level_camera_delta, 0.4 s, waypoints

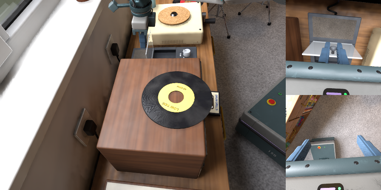R 541 234 1255, 0 100 0, 79 0 61, 110. L -59 448 575, -7 100 1, 13 0 99, 16. Camera 598, -11 80 59, 99 14 0

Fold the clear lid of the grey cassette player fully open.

R500500500500500500500 L497500500500500500498
